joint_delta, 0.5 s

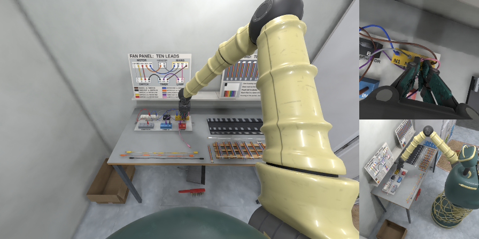R joints 133 21 15 102 -71 -30 72, 825 -289 63, 31 -10 -94, -32 -95 0, 8. Torso joints 581. Base. Head -18 40. Camera 131 -27 639, 73 -24 -64, -31 -95 0

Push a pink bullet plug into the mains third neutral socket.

R488494495497496511506492 B500500500
